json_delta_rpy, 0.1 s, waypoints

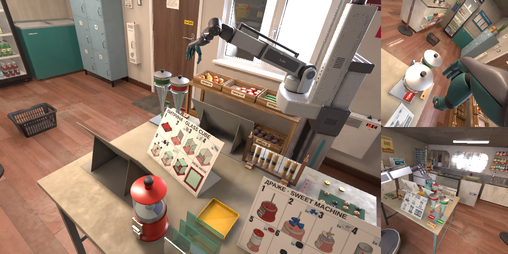R 704 253 470, 2 -3 -100, 92 -38 3, 61, tips 15 9 122, 21 86 123, 4 85 123, -13 85 120, -28 86 105. Base. Camera 386 1502 845, 19 -81 -55, -96 -28 7

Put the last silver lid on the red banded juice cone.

{"arm": {"position": {"x": -4.3, "y": -1.6, "z": 4.8}, "rotation": {"roll": -0.2, "pitch": 0.3, "yaw": 0.0}, "grip": 0.71, "thumb": {"thumb_x": -0.1, "thumb_y": -2.9, "thumb_z": -0.1}, "index": {"index_x": 0.0, "index_y": 2.1, "index_z": -0.1}, "middle": {"middle_x": 0.2, "middle_y": 2.8, "middle_z": -0.2}, "ring": {"ring_x": 0.1, "ring_y": 3.4, "ring_z": -0.1}, "little": {"little_x": -0.2, "little_y": 3.1, "little_z": -0.8}}, "base": {"forward": 0.4, "left": -0.1, "turn_left": 0.0}}
